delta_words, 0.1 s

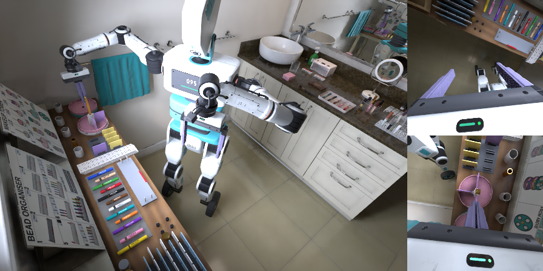R -585 798 1067, 13 98 -17, -78 0 -62, 2. L 53 608 585, 0 100 0, -92 0 40, 128. Base. Camera 961, 7 68 73, 99 -10 0

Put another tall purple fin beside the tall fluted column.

R down 4 tipaway 0 close 2 L right 0 B500500500
